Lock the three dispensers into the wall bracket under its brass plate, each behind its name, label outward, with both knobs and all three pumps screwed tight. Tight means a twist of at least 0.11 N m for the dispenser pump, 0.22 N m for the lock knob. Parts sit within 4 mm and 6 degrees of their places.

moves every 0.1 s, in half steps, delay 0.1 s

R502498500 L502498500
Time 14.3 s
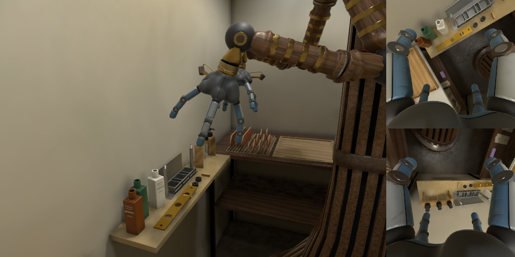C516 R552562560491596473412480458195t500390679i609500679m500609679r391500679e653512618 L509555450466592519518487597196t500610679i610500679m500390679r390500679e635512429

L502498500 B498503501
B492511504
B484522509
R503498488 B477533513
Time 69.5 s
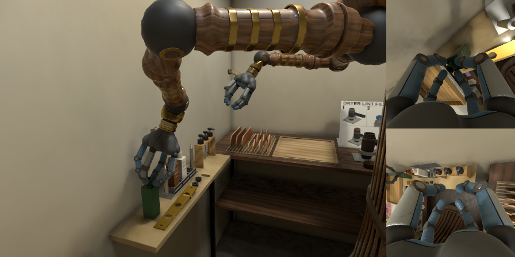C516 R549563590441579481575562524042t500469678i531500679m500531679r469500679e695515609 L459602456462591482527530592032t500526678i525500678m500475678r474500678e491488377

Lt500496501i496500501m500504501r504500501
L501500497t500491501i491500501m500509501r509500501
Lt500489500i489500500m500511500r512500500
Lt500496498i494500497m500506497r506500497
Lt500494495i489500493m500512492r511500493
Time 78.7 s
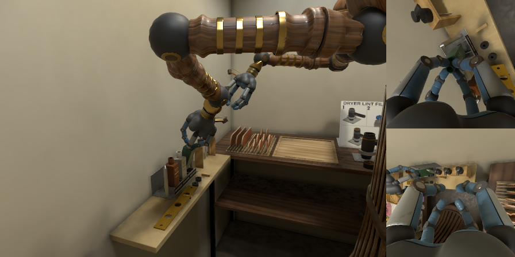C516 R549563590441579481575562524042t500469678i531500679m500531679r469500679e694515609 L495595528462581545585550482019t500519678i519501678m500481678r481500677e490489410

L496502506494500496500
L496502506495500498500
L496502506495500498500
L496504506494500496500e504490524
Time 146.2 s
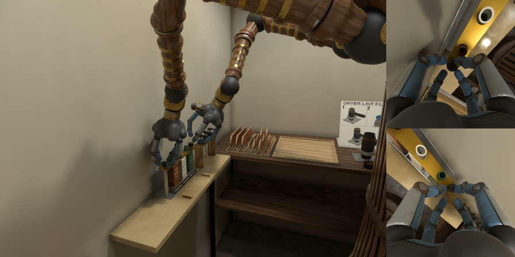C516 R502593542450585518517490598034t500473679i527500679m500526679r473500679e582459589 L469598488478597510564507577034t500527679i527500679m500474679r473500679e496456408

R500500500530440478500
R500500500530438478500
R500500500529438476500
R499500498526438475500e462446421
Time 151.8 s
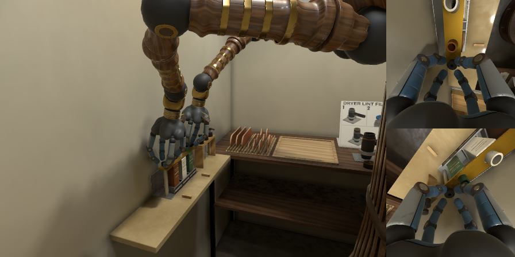C516 R494598546478597510406476525032t500474679i526500679m500526679r474500679e580472592 L469598488478597509589516543033t500526679i526500679m500474679r474500679e491478390

R503502501513444494500t500500499i495500500m500494500r505500500 L502502499513442494500t500499500i495500500m500505500r505500500
R500502500t500505497i496500498m500496498r503500498 L500504500505480498500t500498499i498500499m500502499r503500498
R500502500495528502500t500511495i490499494m500490494r509500494 L500502500495530504500t500493496i492500496m500508495r509501495
R501502502485570507500t500515494i483499490m500485491r515500491 L500500500484572509500t500488494i486500492m500514492r516501491
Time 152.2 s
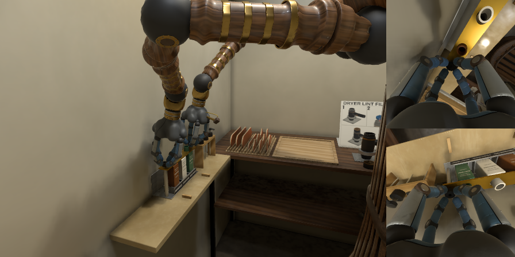C516 R495598546478597509404480482024t500476679i521501680m500520679r479500679e579470591 L470598488478597510563506577025t500523679i520500678m500479679r478500679e490482389

R500500500480590509500t500515493i481500489m500486492r515500492 L500500500478590510500t500487493i485500491m500515491r518500490
R500500500479594512500m500491495r512499494 L499500498478594510500i490500494m500511494r519500490
R500500500479594512500i480500489 L499502498478594510500
R497502499478594510500t500512494i483500491m499493496r507497497 L499502498478594510500i490501494r519501489
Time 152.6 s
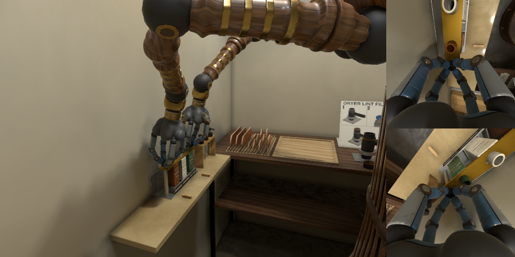C516 R495598546478597510417476550016t500479679i520501678m501515676r483502675e581474593 L470598489478597510596520517017t500520678i516499675m500484676r479500678e491476392

R497502499478594510500t500508496i493499497m500498499r502497500 L497502497478594510500i490502495r520501489
R497504499479594512500m500497498r504499499 L497502497476594511500
R497504499477594512500t500506497i498499498m499500499r500498500 L497502497476594511500
R495504498476594511500 L495504498478592510500t500490495i489502494r513499493
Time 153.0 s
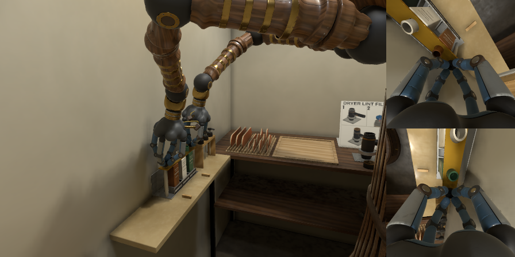C516 R496598546478597511471483594017t500478679i517500677m501515676r484503675e582480596 L470598488478597510581524447009t500519677i516498675m500491672r483501677e492471395

R495504498478594510500 L495506498478592510500i488502494m500503499r514499492
R496504500481588511500t500504498i498500499m500499500r501498500 L495504498478586510500
R496504500486558508500t500501500i500500501m501499500r501499500 L493502499485556507500t500495497i494504497m501497502r509498494
R496502500494524505500t500498501i502500502m501500500r501500500 L493500499493524503500t500503501i504504502m501487506r499498499
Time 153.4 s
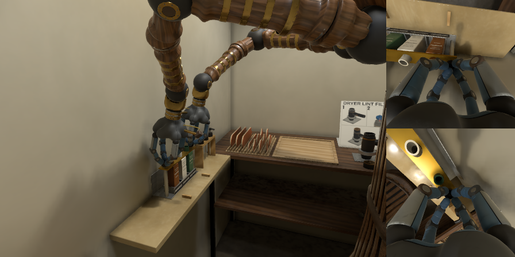C516 R495598546479597510535498594017t500480678i515500675m500516676r482503675e584485597 L470598488479597510532517407003t500517676i516495675m499494670r483502677e492468397

Rt500497501i503500501m500501500r500499500 Lt500510504i510504504m501481508r491498502
Rt500496500i503500500m501502500r499499500 L497504497499502503500t500512504i511504504m500483507r488499504
R497502499t500496500i504500500m501503500r498499500 L498504496t500512504i511504504
Rt500497500i504500500m500504500r498498500 Lt500505501i512505505
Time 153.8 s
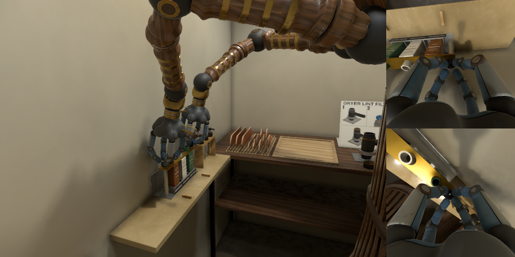C516 R495598546478597510540500592021t500476679i518500676m501517676r480504675e584485598 L469598488478597510526516405030t500526679i520497676m500476678r476500678e492467397

R500502500503496501500t500498500m500502500 L502504499500494500500t500500499i510504504e496520500
R500500500510462498500 L504498500507462497500t500498500i502501501e491546475
R501500497517426494500r499497501 L504496498516426493500t500498500i497499499
R501500497520412491500 L501498497521410493500
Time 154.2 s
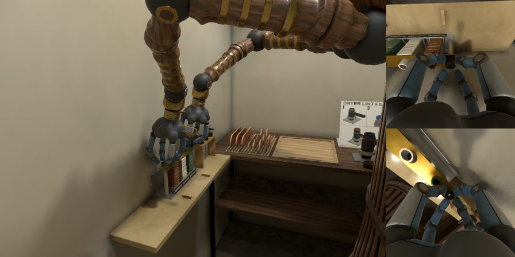C516 R495598546478597510528497596026t500474679i521500677m501520675r479503674e584484597 L469598488478597509538517409034t500528679i531502680m500474679r474500679e492472395

R500500500520408491500 L502498499523408492500i497499499
R501500502520408491500r500502501 L502500499522408490500
R503500501521408493500r500503500 L502498499520408491500
R502498499520408491500r501503500 L502498499520408491500
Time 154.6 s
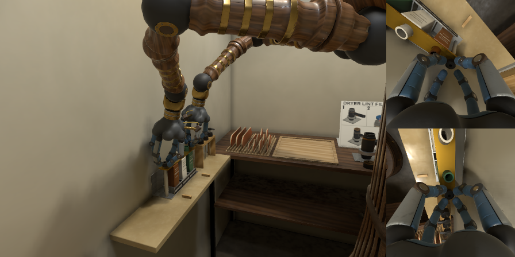C516 R495598546478597510453480586026t500474679i522500677m501520675r477501676e582477595 L469598488478597510591524467033t500527679i527500679m500474679r474500679e491478390

R502498499522408490500 L503498501523408492500e496540486
R502496499522408490500t500499500i502500501m500503501r499499501 L502498499521408493500
R504500498522408490500t500503500i500500502m499502503r498497503 L503500497520410491500t500494500i494500500m500506500r504500501
R502502499520408491500t500501500r499497503 L504502498520410491500
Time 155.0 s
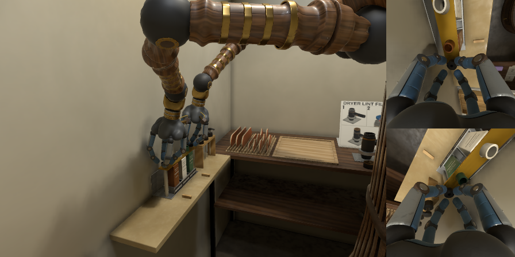C516 R495598546478597510408476530028t500473679i522500677m501521676r477502676e580472592 L469598488478597509591517538033t500526679i527500679m500474679r474500679e490485387

R502502499518418492500i498500501r501498502 L503502501519418494500t500499500i494500500m500506500r505500500
R503502501511450495500i496500501m500497501r504499501 L500504500512448497500t500497499i498500499m500502499r503500499
R502502499502490499500i500499500m500496500r505500500 L499502498504490498500t500494497i493500496m500507496r507500496
R503500501491540504500t500504498i495499497m500496498r504500498 L502502499493540503500t500488494i487500492m500513492r514501492
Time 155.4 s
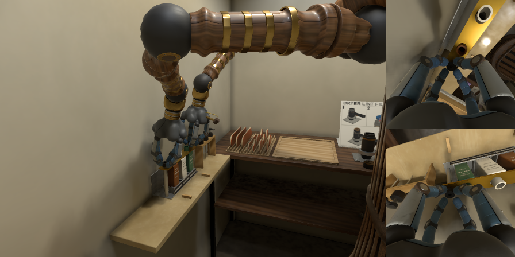C516 R495599546478597509404480482027t500474679i522501680m500521679r478500679e579470591 L469599488478597509563507577024t500523680i521500679m500480679r478499679e490489385

R503500501484576507500t500509496i488499493m500490494r510500494 L500500500483576510500t500485492i483500490m500517490r518501490
R502502499480590509500t500514493i481500489m500485490r516499490 L500500500479592512500i487500492
R502500499478592510500i481501489 L499500498478594510500i490500495m500511494
R500500500478592510500m500492496r514496492 L499500498478594510500i490501495m500509495r518500490
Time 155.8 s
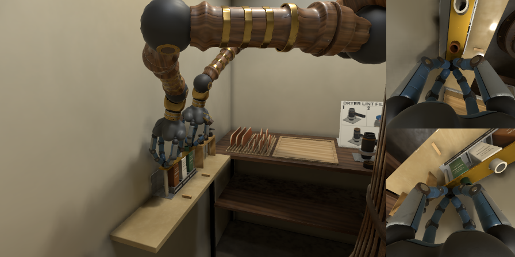C516 R495599546478597510411476538017t500478678i521499678m500515675r481502677e580474593 L470599489478597510593518531017t500521678i515499675m500485676r479500678e490483388

R499500498480592509500i481502489m499491495 L498500496478594510500i490502495r519501489
R499500498480592509500i482502490r513494492 L498502496478594510500
R498502496478592510500t500510495i490500496m499493496r512494494 L497502497476594511500
R498502496478592510500t500511494i489500495m499492495r513494493 L497504497476594511500i490504494m500511494r515501492
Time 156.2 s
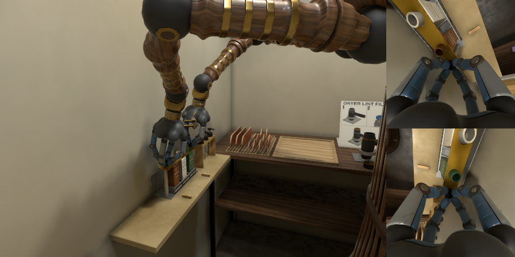C516 R495599546478597510459481589017t500477678i517501676m501514675r482503676e582479595 L470598489478597511589525461013t500520678i516499675m500488674r483499676e491477391

R497502497478592510500t500506497i495500497m499496498r507497497 L495506498476594511500t500494497i495502497m500499501r506501497
R497502497479590512500t500501500i500500499m499500500r500500501 L494504496476594511500t500501500i500501500m500492504r499500500
R496502495481580511500t500499499i502501499m499501500r499500500 L494504496480582509500t500501500i501501501m501490505
R496500495487548506500t500498500i503501500m499502501r499499500 L494502496487550506500t500502500i502501501m501492503r497499500
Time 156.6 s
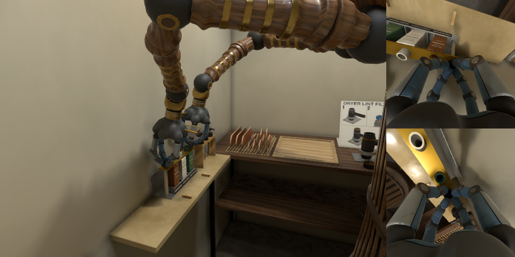C516 R495598546478597510520494598018t500477678i516500676m501514675r481503677e584484597 L470598489478597511547520414011t500521678i516497674m499490673r482500677e491473394

R497500497498506501500i503500500m499502500r499498499 L494500496496508502500t500502500i503502501m500494502
R498498496509456496500 L496500495507458497500t500502499i503502500m500494501r496500500
R498498496519420494500m500502500r500497499 L498500496516424493500t500502499r498500500
R498498496521408493500m500502501 L498500496521410493500i502500500e495534489
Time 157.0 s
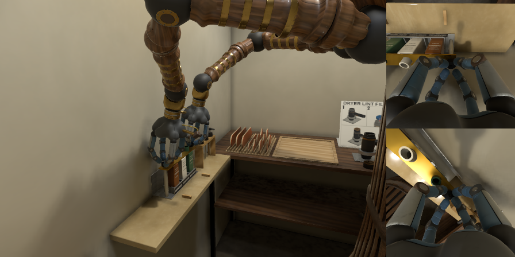C516 R495598546478597510519494598022t500475678i519500676m500516675r477504677e583483597 L469598488479597510549519415023t500524678i519500675m499481676r479499677e491473393

R501498497522406490500m500501500r503498499 L501500497521408493500t500501500
R502498499522404490500 L504502498520408491500
R502498499520404491500 L502500499520408491500i500499501
R500496500520406491500t500501500r504502499 L502500499520408491500i501500502m500498501r499500501
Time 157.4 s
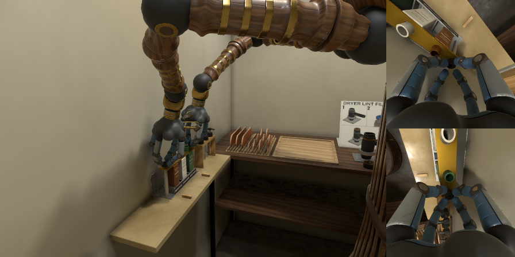C516 R495598546478597510458481589023t500475678i519500676m501517675r477500677e582478595 L469598488478597510589524462026t500525678i521499675m499480676r478499677e491478391

R502498499522406490500r504502499 L503496501523408492500i501500501
R502498499522406490500t500500501i506500504m500507504r498499502 L504498498521408493500t500502501i505501503m501495503r496501502
R502500499520408491500i502500503m499503504r495499502 L502500499520408491500i500501502m501500502r502501501
R502502499520410491500i500500502r494498502 L502502499520410491500
